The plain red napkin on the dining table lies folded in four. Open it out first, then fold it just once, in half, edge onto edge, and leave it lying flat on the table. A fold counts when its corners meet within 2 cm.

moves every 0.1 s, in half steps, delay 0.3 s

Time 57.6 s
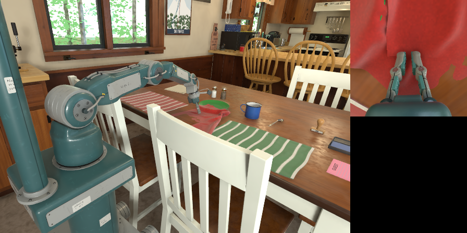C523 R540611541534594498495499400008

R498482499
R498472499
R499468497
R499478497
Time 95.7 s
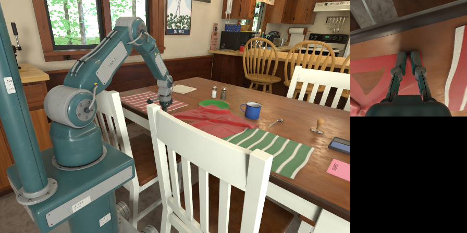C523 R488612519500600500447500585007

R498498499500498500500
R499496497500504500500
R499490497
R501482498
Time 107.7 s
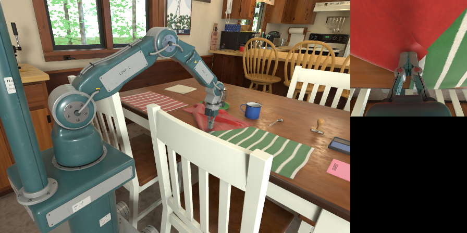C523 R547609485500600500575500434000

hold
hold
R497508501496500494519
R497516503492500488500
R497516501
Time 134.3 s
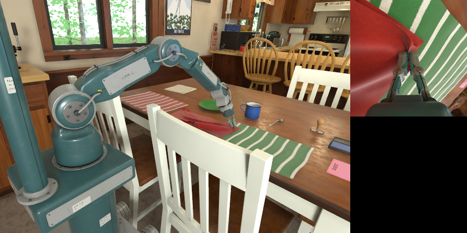C523 R577608488547588502588454492002

R498488499498496499500
R494472500498494499500
R487454499499498502500
R467438502500504517500
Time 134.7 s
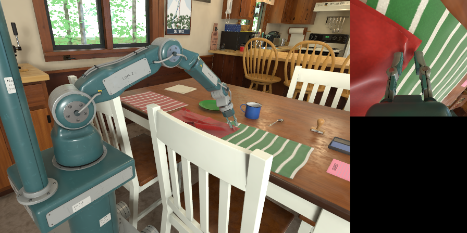C523 R578608488547588501588454490017

R442432505501510535503
R424434507501512548500
R418442507501512552503
R429454507503512546500
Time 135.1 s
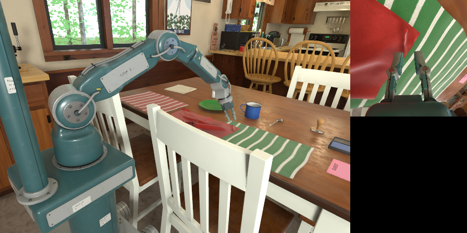C523 R574600488542591501590458491017

R448466506501508535500
R471480502501504520500
hold
hold
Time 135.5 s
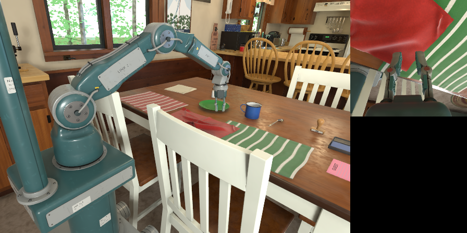C523 R557587490506600500598494481021

hold
hold
R479502498500510500500
R455510500500522500500
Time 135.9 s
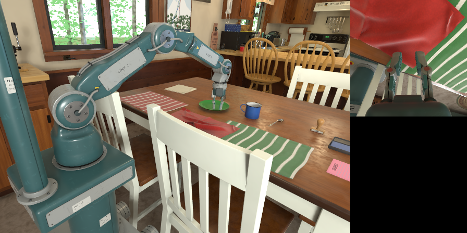C523 R555585491500600500598500480021

R432514504500534500500
R416520506500544500500
R408522505500548500500
R411520504500546500500
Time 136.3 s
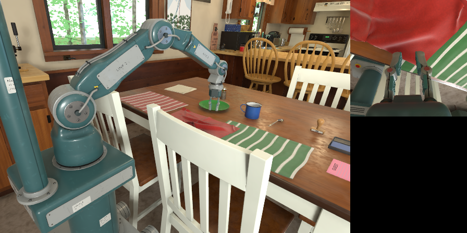C523 R548587491500600500595500469021

R428516502500538500500
R450512502499528502500
R472504500499514502500
hold
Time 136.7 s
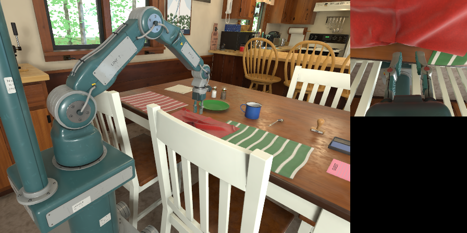C523 R529593492501600500579499438021

hold
hold
R479502515
R456506535
R437512551
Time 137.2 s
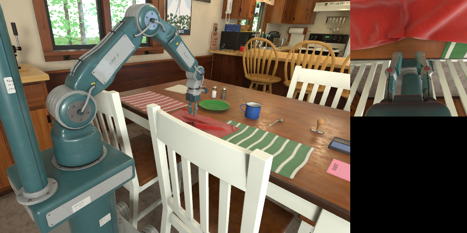C523 R524594492500600499573500431021

R424514563
R415516568
R416518566
R425534559
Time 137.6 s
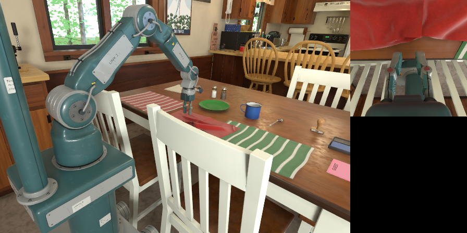C523 R518595497500600499573500431021

R437548551
R457548533502500501500
R477536515
R491526505
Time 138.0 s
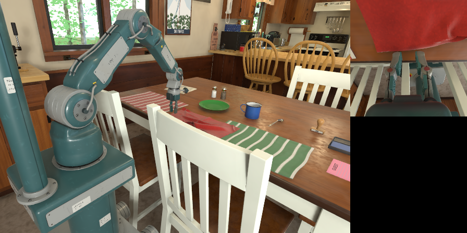C523 R498602514500600499573499431021

R497518501
R501508498
hold
hold
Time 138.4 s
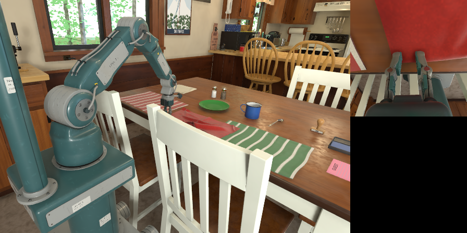C523 R492611519500600499573500431021

R491502505
R482502512
R479502515
R480496514
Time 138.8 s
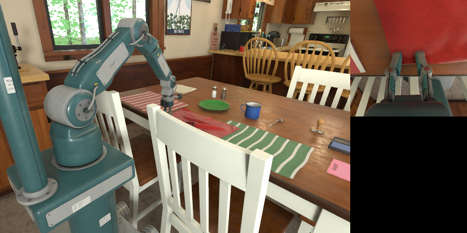C523 R492612519500600500573500431021

R482472508
R487444499
R491424484
R490418470
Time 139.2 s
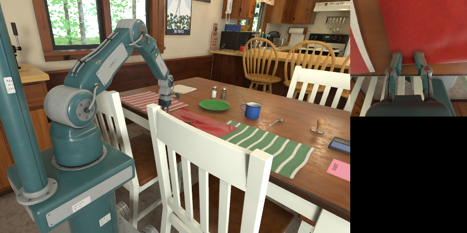C523 R488612522500600500573500431020

R493430469
R494450476
R497474486
hold
